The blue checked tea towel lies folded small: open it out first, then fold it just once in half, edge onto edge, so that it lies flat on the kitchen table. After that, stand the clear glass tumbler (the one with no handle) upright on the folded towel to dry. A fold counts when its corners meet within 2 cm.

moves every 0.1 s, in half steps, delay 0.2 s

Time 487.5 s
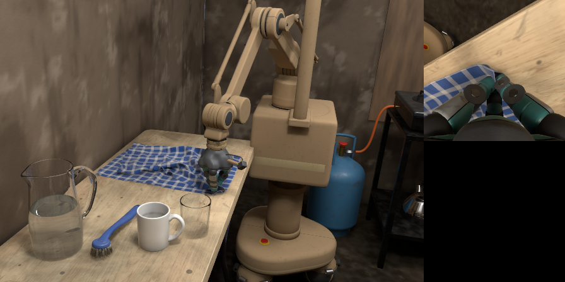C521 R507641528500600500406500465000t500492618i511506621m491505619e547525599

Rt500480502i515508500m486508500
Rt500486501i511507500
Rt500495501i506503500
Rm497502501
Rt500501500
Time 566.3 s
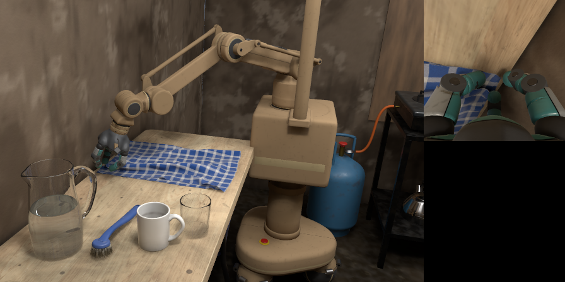C521 R417638552462593496410464526030t500475620i522513620m478513619e516548614

R493510487494498506500t500505500i494497503m505497503
R493512490496500504500t500502499i494497501m506497502
R494514494497500503500t500507496i488493493m510494493
R497516497t500501500i497498499m503498500
R499516499t500502500i495497498m504498498
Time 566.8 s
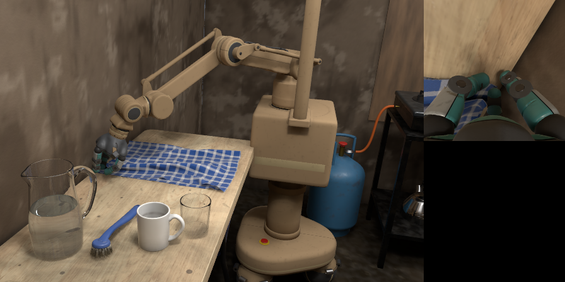C521 R415641549459591492411462526018t500481619i517510624m483510622e516551614

R500510500t500504498i494496496m506497497
Rt500499501i503501501m498501502
Rm497502503
hold
hold
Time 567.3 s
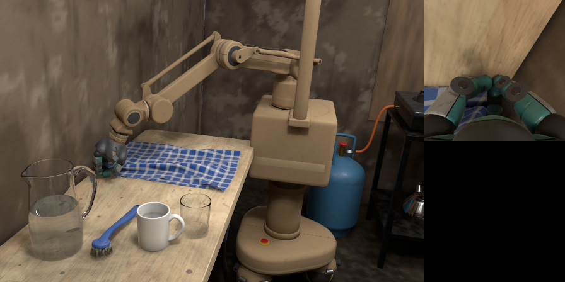C521 R415644549459591492411462526009t500483619i511507621m487508621e515554613

R499498504
R499498507t500498501
R499500510
R500500511
R499500513
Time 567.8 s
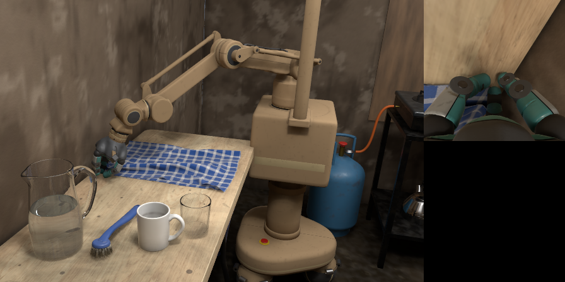C521 R414643550459591492411462526014t500482619i515509622m485509623e515554614

R497500511
R499500510
R499500510
Rt500498501
hold
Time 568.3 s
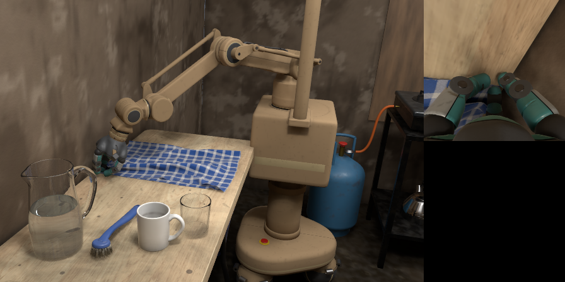C521 R414643552459591492411462526014t500482619i515509622m485509623e515552615

hold
R500490500t500494501i502501499m498501498
R501480499t500490500i508505499m492505498
R506476497t500492500i509505499m491505499
R508476497t500497499i507504498m492505499
R513482498m496502499
